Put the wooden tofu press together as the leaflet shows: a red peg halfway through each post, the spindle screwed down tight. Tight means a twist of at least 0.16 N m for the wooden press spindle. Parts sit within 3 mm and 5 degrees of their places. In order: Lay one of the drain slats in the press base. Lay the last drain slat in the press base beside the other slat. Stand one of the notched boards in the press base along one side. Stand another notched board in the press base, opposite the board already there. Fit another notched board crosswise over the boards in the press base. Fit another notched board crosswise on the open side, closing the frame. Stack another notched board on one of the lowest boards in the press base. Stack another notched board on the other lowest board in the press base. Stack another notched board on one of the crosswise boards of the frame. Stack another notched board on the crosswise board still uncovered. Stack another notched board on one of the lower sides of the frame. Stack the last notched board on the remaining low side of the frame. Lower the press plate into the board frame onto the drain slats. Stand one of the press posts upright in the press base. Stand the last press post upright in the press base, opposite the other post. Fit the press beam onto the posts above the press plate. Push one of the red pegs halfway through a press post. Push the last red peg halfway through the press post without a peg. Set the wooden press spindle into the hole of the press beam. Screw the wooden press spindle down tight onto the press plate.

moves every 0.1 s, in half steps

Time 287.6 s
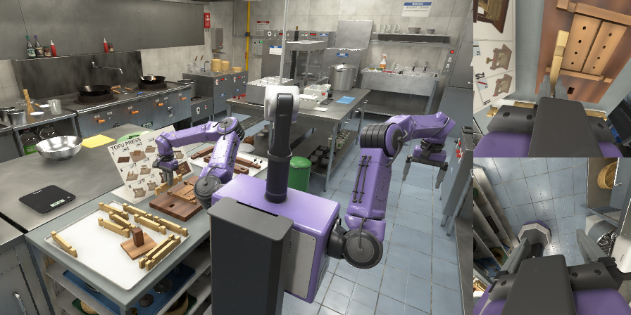C525 R669633485500600500585500447094e599573438 L421681559500600500585500448011e495601529

L564510569e529512497
L550514556
L534518538
L520518524
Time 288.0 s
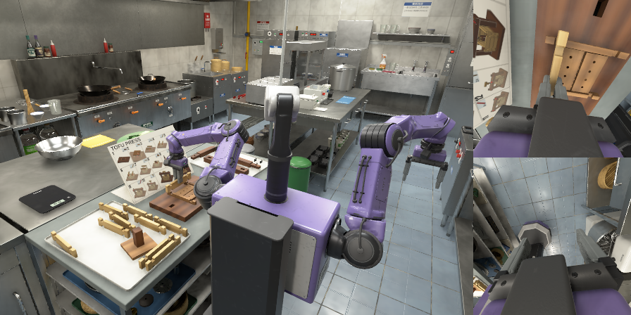C525 R669633485500600500585500447094e600573438 L431684570500600500585500447011e499603529

L509516510
L503510503
L500506500
hold
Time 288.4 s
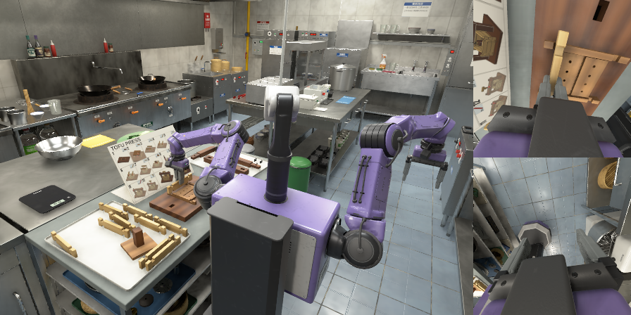C525 R669633485500600500585500447094e599574438 L432686571500600500585500447011e499604529

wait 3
L500500500
L500502500502502501500
L500504500
L500506500
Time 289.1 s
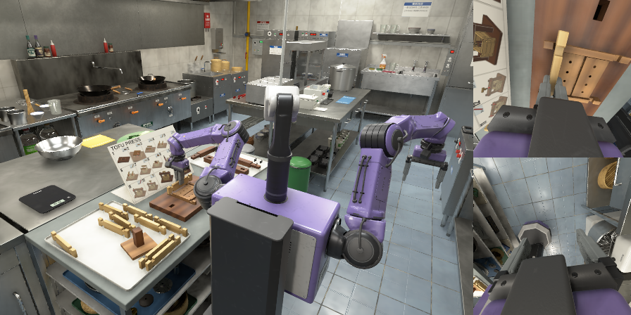C525 R669633485500600500585500447094e599574438 L432686571500600501585501447011e500604529

L499508502
L499512502
L499514502
L500516500
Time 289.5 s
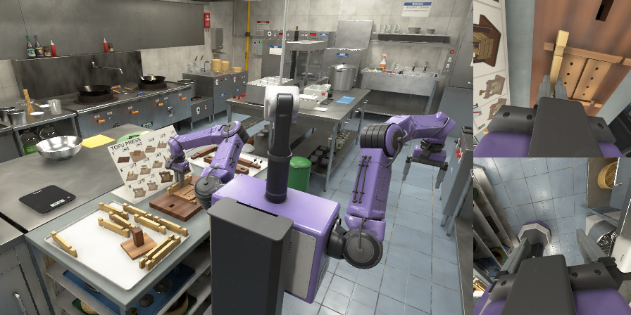C525 R669633485500600500585500447094e599574438 L432689572500600501585501447011e499605530

L500514500
L500512500
L500510500
L500508500
